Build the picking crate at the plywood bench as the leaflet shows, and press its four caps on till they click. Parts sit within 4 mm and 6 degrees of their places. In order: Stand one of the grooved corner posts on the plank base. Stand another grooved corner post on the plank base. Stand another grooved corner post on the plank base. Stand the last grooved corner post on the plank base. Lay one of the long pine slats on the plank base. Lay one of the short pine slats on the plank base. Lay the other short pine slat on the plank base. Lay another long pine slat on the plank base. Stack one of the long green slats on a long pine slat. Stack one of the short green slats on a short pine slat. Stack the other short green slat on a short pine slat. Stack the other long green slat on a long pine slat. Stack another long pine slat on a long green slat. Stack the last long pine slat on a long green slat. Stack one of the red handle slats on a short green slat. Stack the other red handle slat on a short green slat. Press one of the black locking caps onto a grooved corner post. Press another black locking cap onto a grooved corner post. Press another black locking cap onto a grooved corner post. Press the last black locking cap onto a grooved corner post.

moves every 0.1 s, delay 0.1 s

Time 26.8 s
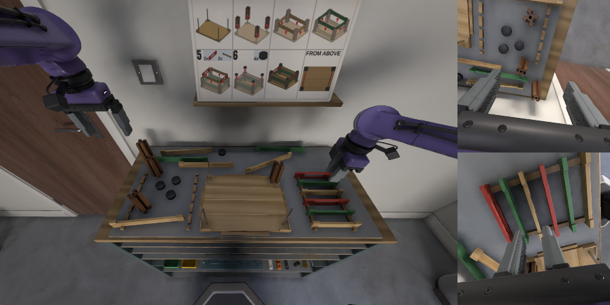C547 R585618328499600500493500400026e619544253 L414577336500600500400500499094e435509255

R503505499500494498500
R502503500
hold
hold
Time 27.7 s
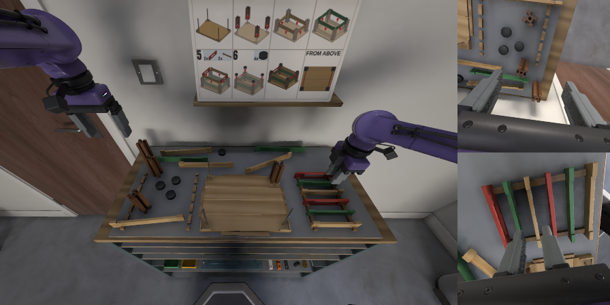C547 R586620328500600500499500400026e620545254 L415579334500600500400500504081e435509254

L507520480500512500500e510496487
L507526476500515500492e530499490
L508534472500517500500e548503494
L509540470500519500492e553507497
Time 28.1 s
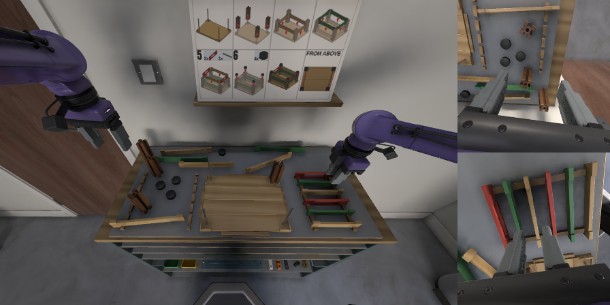C547 R586620328501600500499500400026e620545254 L417586327500600500402500518074e443508250

L509545469500519500500e545508499
L508548471500518500495e530507499
L506549475500515500500e508502501
R498500500 L503549480500512500500e489498503
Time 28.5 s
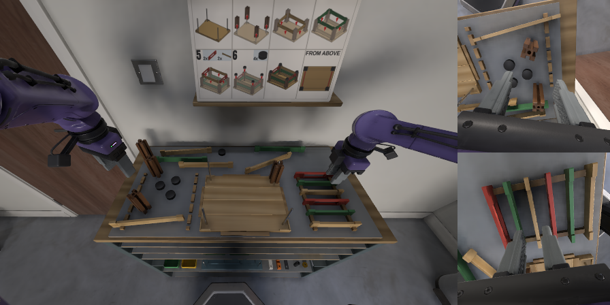C547 R586620328500600500499500400026e619545254 L420602317500600500408500538061e454510250

L502544486500509500500e483498507
R499500500 L501537492500506500497
L502527496
L502518498
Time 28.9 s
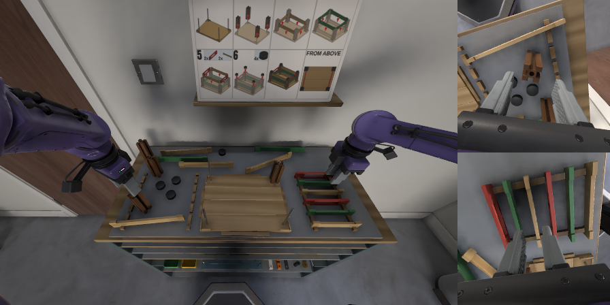C547 R586620328501600500499500400026e620545254 L421615314500600500411500546058e450510253

R501500499
L500504499
hold
hold
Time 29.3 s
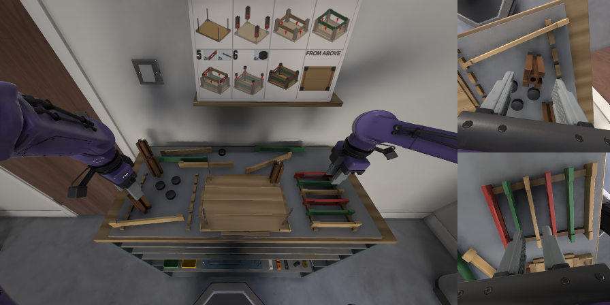C547 R586620328501600500499500400026e620545254 L421618313500600500411500546058e449510254

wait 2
L500502500
L500506500
L500512500
L500518500
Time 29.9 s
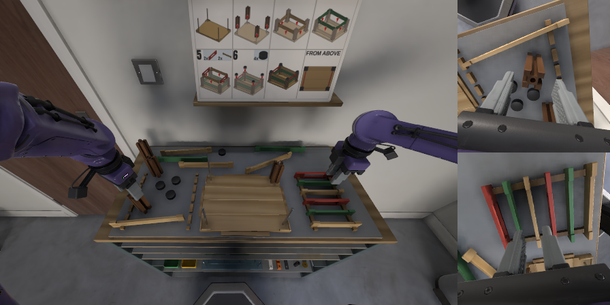C547 R586620328500600500499500400026e620545254 L421620313500600500411500546058e449511255

L501523500
L501527500
L501527500
L501525499
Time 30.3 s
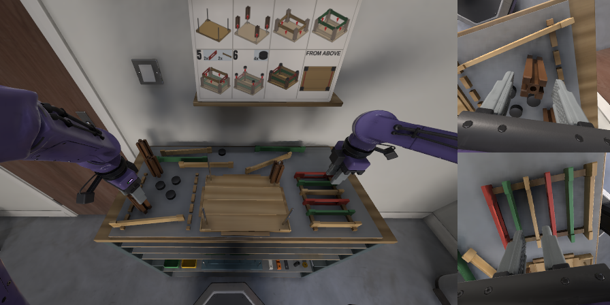C547 R586620328500600500499500400026e620545253 L421628313500600500411500546058e447513261

L501518499
L501512499
hold
L500503500
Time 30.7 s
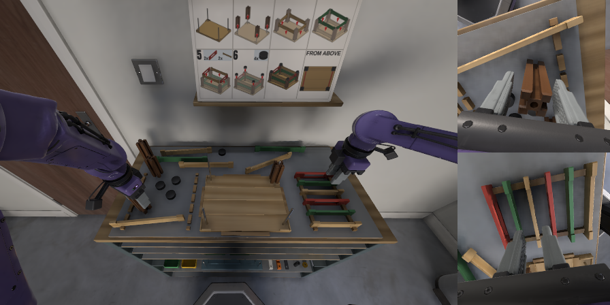C547 R586620328500600500499500400026e620545253 L421633313500600500411500546058e446514264

L500501500
hold
hold
L500500500500500500460
L500500500500500500460
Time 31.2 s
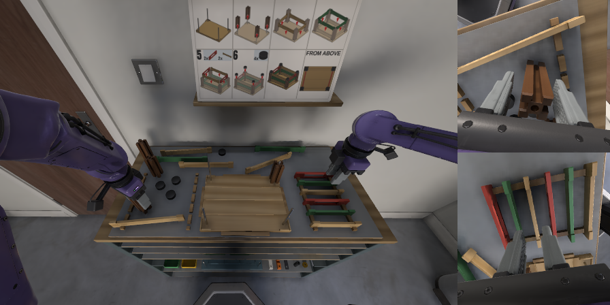C547 R586620328500600500499500400026e620545253 L421633313500600500411500546058e445514264

L500500500500500500460
L500500500500500500464
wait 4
L500497500
L500493500
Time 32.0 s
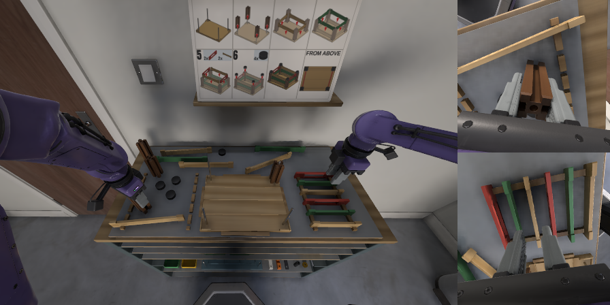C547 R586620328500600500499500400026e620545253 L421633313500600500411500546035e445514264

L503487500
L507482499500499500500
L517479499499497500500
L526479499499495500500e514493479
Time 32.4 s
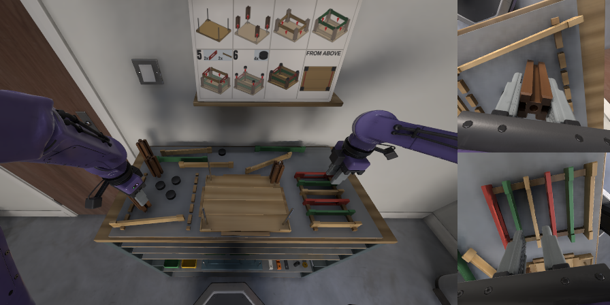C547 R586620328501600500499500400026e620545253 L424628313500600500411500545035e448513260

L538482499500493500500e510493478
L547485499500492500500e506493479
L555489500500491500500e503494482
L560490501500490499500e500496486
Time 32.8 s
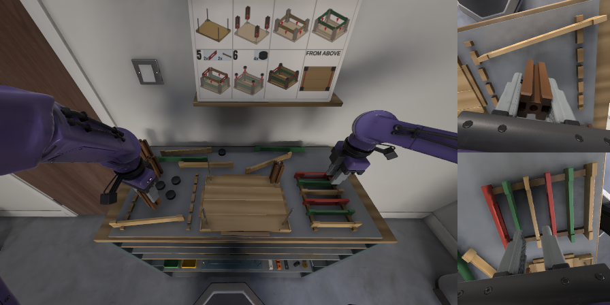C547 R586620328501600500499500400026e620545254 L440622313499600500407499536035e452511253

L561488501500489499500e490495490
L560485499500488499500e478494494
L553479498500489499500e465493497
L545473498500490499500e459494499
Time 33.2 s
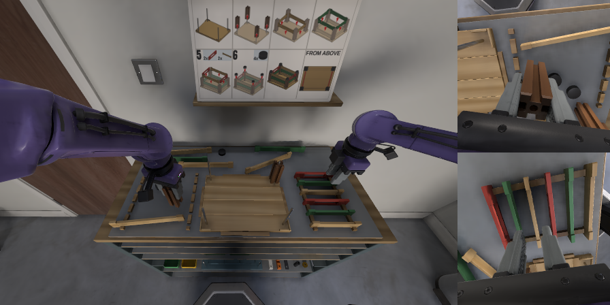C547 R586620328500600500499500400026e619545253 L457618313499600500403499525035e447509250

L536466497500491499500e455496500
L529462496500491499500e456498499
L524459494500491499500e457500499
L521460491500492500500e462502498
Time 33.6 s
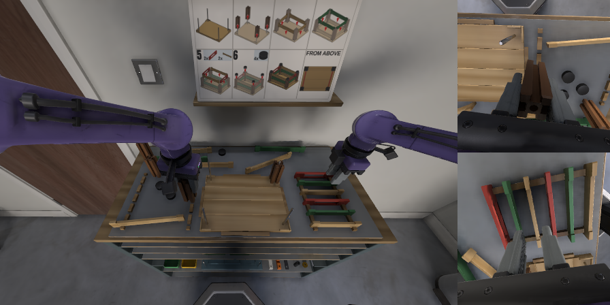C547 R586620328500600500499500400026e620545253 L469606311500600500401500515035e433508249

L518465488500493500500e468502498
L516473484500493500500e475503498
L515484481500494499500e480502498
L514493478500495499500e484503499
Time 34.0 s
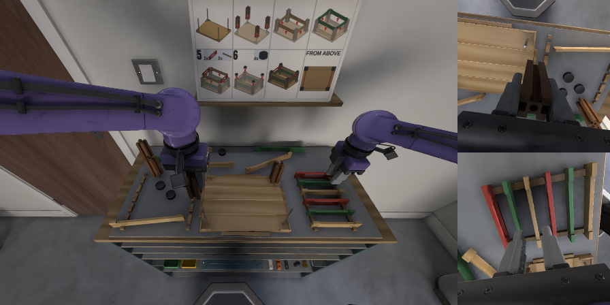C547 R586620328500600500499500400026e620545253 L475596306500600500400500506035e423508249

L512503478500496499500e486503502
L510508480499496499500e488504506
L506511487e491504509
L504510493e493504509
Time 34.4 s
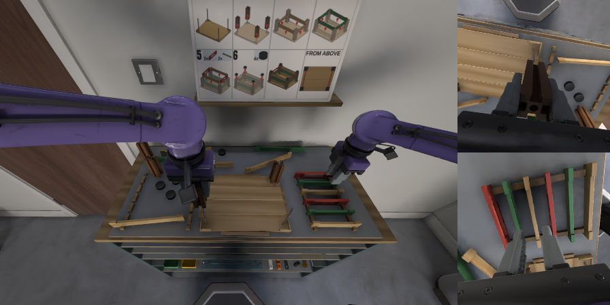C547 R586620328500600500499500400026e620545254 L478598300501600500400501502035e419510250

L501507497500500500500e495503506
hold
hold
hold
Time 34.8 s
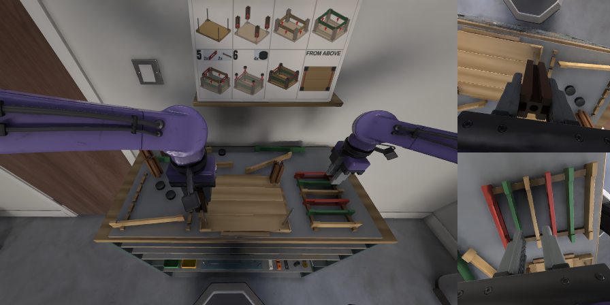C547 R586620327500600500499500400026e620545253 L478600299501600500400501502035e418510251

L501500499e498501502
Le496502504
L501501499e494504506
L500502499e493504507
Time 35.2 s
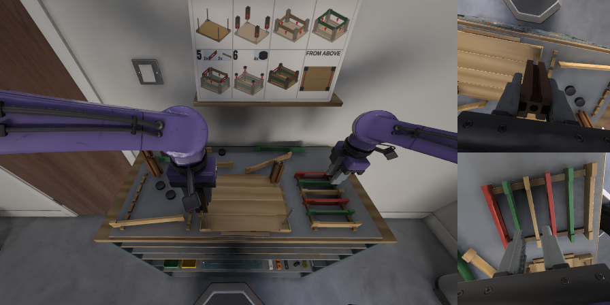C547 R586620328500600500499500400026e620545253 L479600299501600500400501502035e417511252

L500503499e493505507
L500503500e493505508
L500504500e493505508
L500504500e493505508
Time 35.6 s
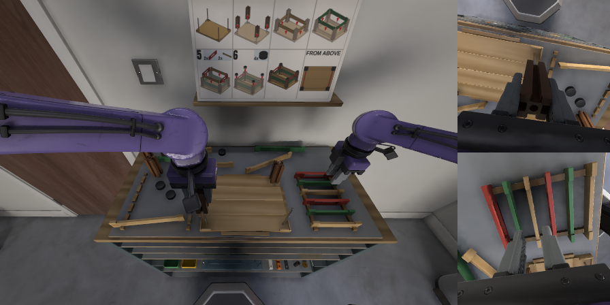C547 R586620328500600500499500400026e620545253 L479601299501600500400501502035e415512255

L500505500e494505508
L500504500e494505508
L500503500e496504505
Le497502503
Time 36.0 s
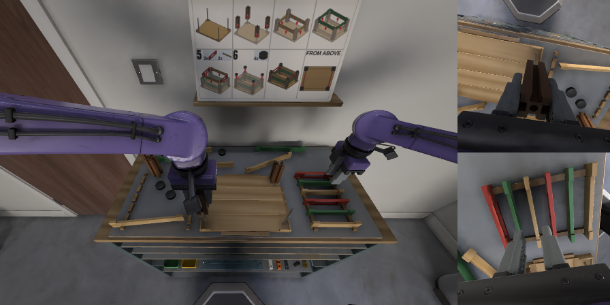C547 R586620328500600500499500400026e620545253 L479602299501600500400501502035e413514258

hold
hold
hold
L500502499
L500505500e497504506
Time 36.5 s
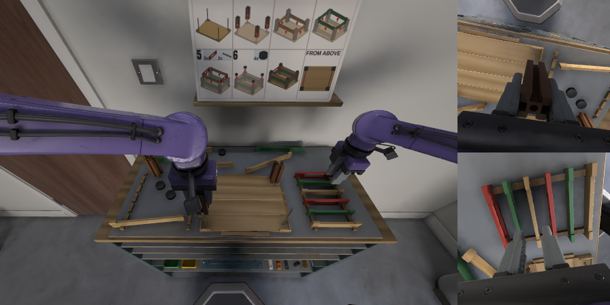C547 R586620328500600500499500400026e620545253 L479603299501600500400501502035e413514258

L500509500e495506510
L500514500e495508513
L500520500e499506513
L501525500500499500500e504505513
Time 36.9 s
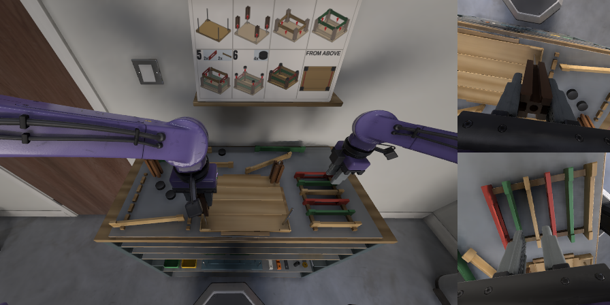C547 R586620328501600500499500400026e620545253 L479608299501600500400501502035e412517262

L500528499e507504513
L500531499e508505513
L500531499e509505513
L501531499e511505514
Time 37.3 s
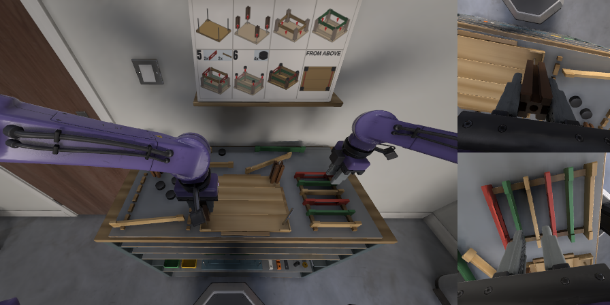C547 R586620328500600500499500400026e620545253 L479617299501600500400501501035e415518266

L501528499e511505513
L501525499e510504512
L501519500e508504510
L500515500e506503508
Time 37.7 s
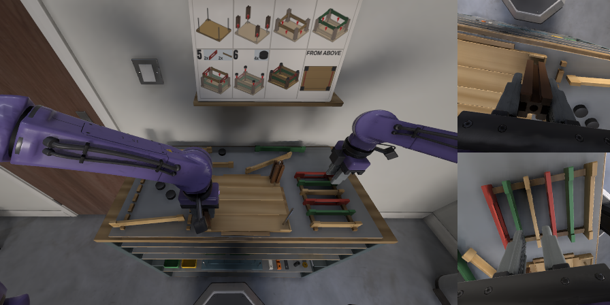C547 R586620328501600500499500400026e620545253 L479626299501600500400501501035e418520271

L500511500e505502506
L500508500e503502504
L500506500501500500500e503501503
L500505500
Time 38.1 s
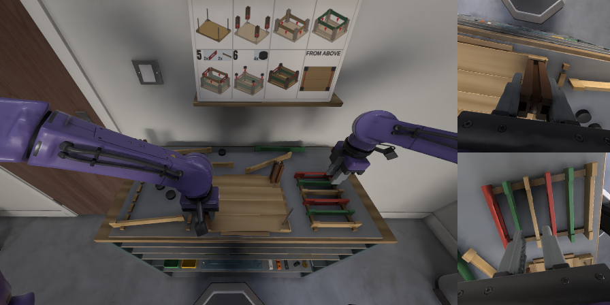C547 R586620328501600500499500400026e620545253 L479629299501600500400501501035e420521272

L500504500
R500500500
hold
hold
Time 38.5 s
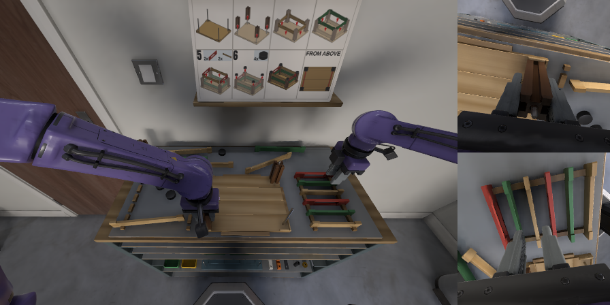C547 R586620328500600500499500400026e620545254 L479630299501600501400501501035e420521273

L500500500500500500520
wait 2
L499500500
L499499500
L499496500
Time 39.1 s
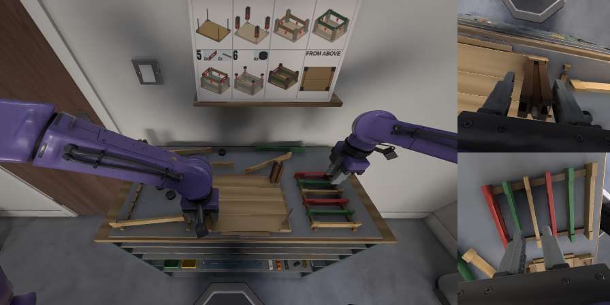C547 R586620328500600500499500400026e620545254 L479631299501600501400501501055e420521273

L500492500
L500485501
L500479501
L500471501
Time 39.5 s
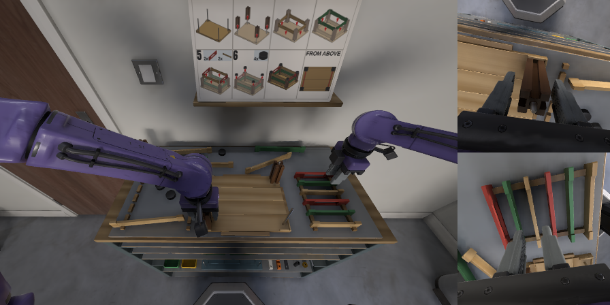C547 R586620328500600500499500400026e620545254 L479627299501600501400501501055e418520271

L500466500
L500466499e487495485
L500469499e488497487
L500477499
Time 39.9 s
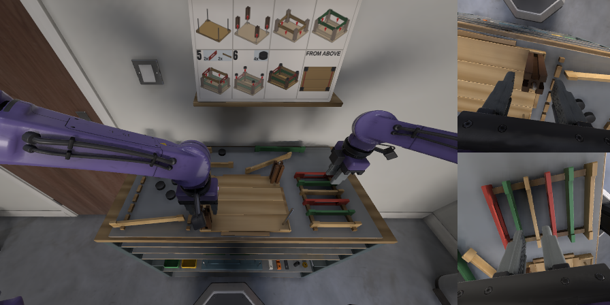C547 R586620328500600500499500400026e620545254 L479617299501600501400501501055e414518265

L501484500
hold
L501496500
hold
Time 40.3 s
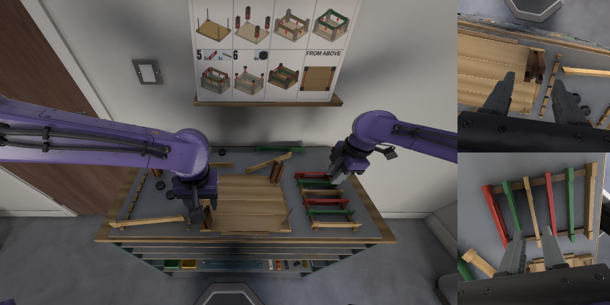C547 R586620328500600500499500400026e620545254 L479611299501600501400501501055e413517264

hold
hold
L497500501
L494499503
L489498507501501500500
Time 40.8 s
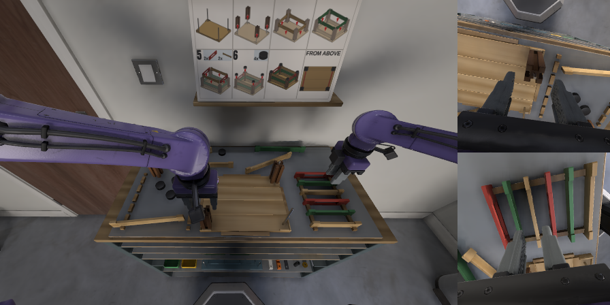C547 R586620328500600500499500400026e619545254 L478611299501600501400501501055e412517263

L485497510502502500500
L479497514504502500500
L475496517505502500504
L469495521505503500500e475508492
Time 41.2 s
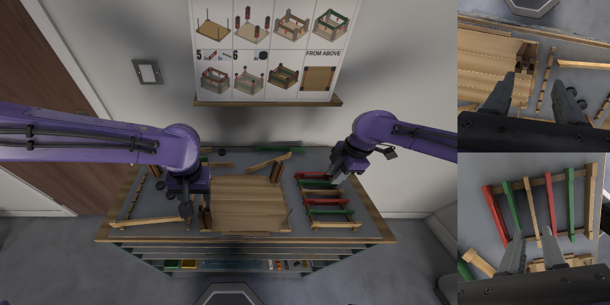C547 R586620328500600500499500400026e620545254 L472610303501600504400501503057e407518261

L464495525506504500500e471511491
L457495528507505500497e466515490
L452496531508505500500e464517487
L448496534508505500500e464521486
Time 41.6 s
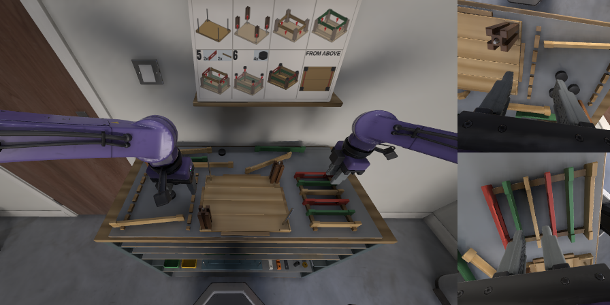C547 R586620328500600500499500400026e620545254 L457608314503599512400502509056e396523258

L447495536509505500500e460529489
L447495539509505500500e460535491
L448495540509505500500e464535493
L451498540508505500500e472531494
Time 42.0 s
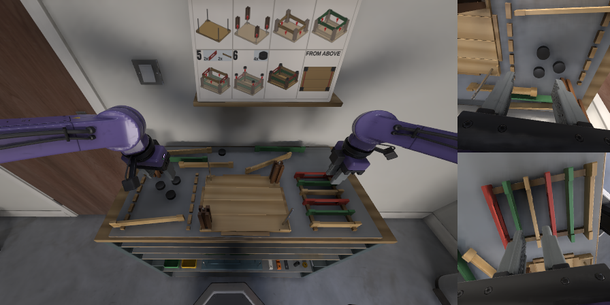C547 R586620328500600500499500400026e620545254 L442607325504598521401501514056e383533254

L455500538508504500504e479527496
L461504536507504500500e484523500
L466508535507503500500
L472512533506503500500
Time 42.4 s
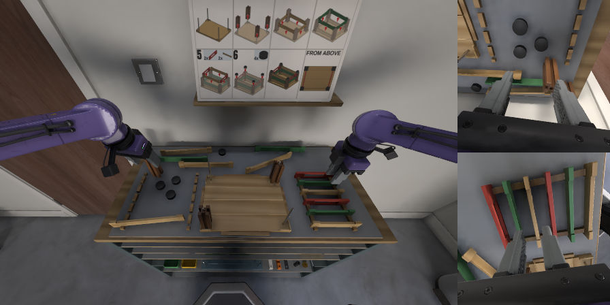C547 R586620328500600500499500400026e620545254 L428608337506596528402501519060e377542254

L477517531505503500500
L484523527504502500500
L489528523503501500500
L495532519502501500503
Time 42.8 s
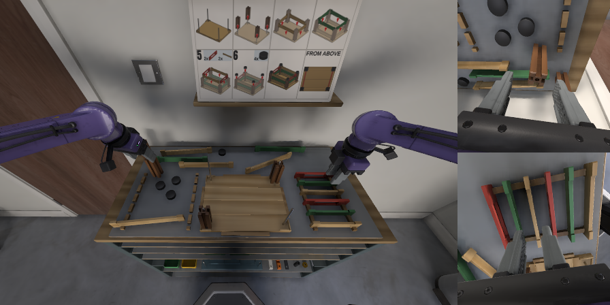C547 R586620328501600500499500400026e620545254 L421615347507594532402500522060e376545258

L499533516e504510517
L502532514501500500500
L503531512501500500494
L503527510
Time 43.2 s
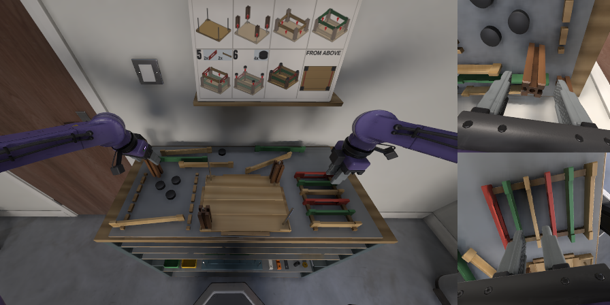C547 R586620328501600500499500400026e620545253 L421625351507594533403500522057e378548264

L503522508
L502516506
L502511505
hold
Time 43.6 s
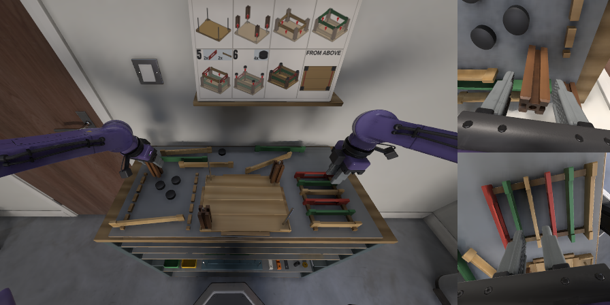C547 R586620328501600500499500400026e620545253 L422632354507594533403500523057e380549267

L501503501
hold
hold
hold
L500500500500500500460
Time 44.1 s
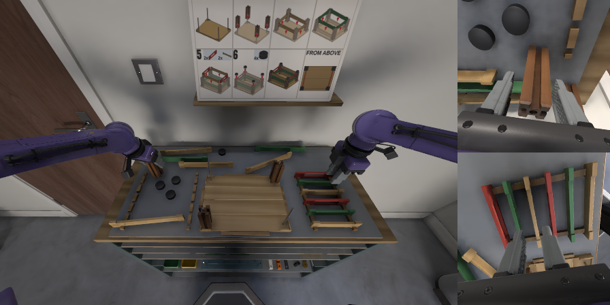C547 R586620328501600500499500400026e620545254 L422632354507594533403500523057e380549268

L500500500500500500460
L500500500500500500460
L500500500500500500490
L500500500500500500490
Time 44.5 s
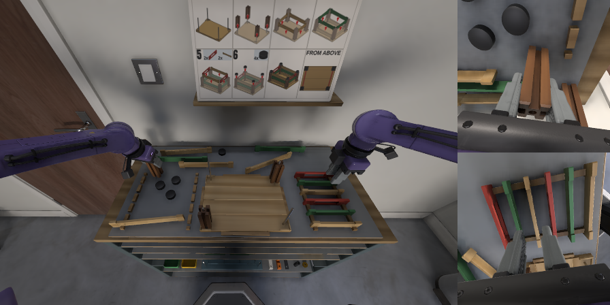C547 R586620328501600500499500400026e620545254 L422632354507594533403500523035e380549268

L500500500500500500490
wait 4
L500497500
L500493500
L501485499
L502478497500501500500
L505470494500502500500e496494490
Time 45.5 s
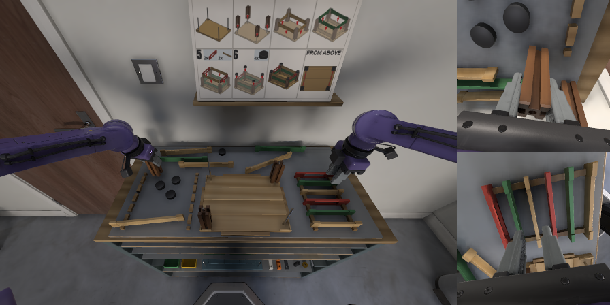C547 R586620328501600500499500400026e620545253 L422629354508594533403500523035e380548267

L509464491500504500500e496493488
L516459487500507500500e496491487
L523457482500510500500e498489486
L530456476500513500500e499488486
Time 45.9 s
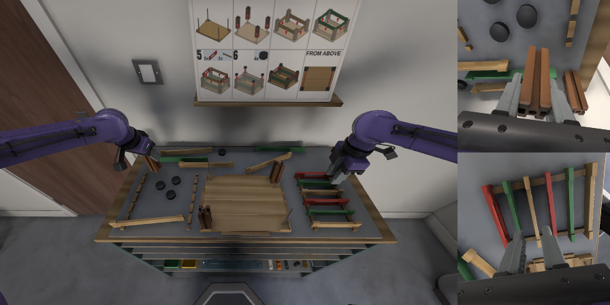C547 R586620328501600500499500400026e620545254 L427616350510594533404500529035e379545262

L536458471499515500500e500488487
L542461467499517500500e501489488
L546466464499519500500
L550471464500520500500
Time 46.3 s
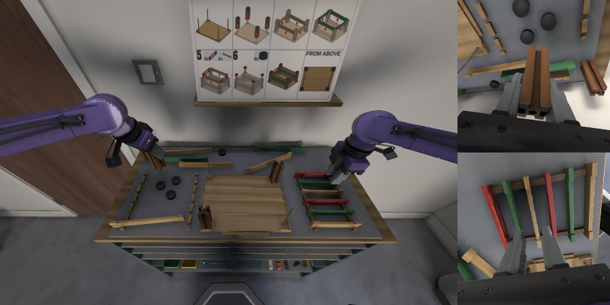C547 R586620328501600500499500400026e620545254 L440603340516594531411500546035e379541258

L553476466500521500500
L556480468500521500500
L559483470499521499500e518484512
L562486472499521499500e522485516
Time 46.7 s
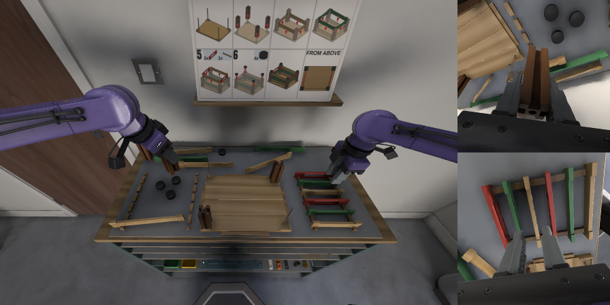C547 R586620328501600500499500400026e620545254 L458595329522594526425499566035e383536259

L563489474499521499500e525485520
L564492475500521499500e530486522
L565495477500521499500e533487524
L565498478500521499500e536489526
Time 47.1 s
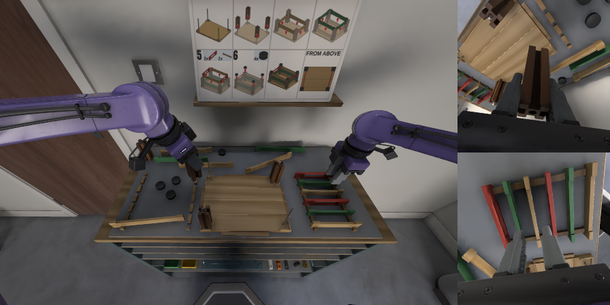C547 R586620328501600500499500400026e620545254 L479592321527594520443499582035e393531266

L566501478500520499500e539492528
L567502480500520499500
L567503480500520499500
L566502480500520499500
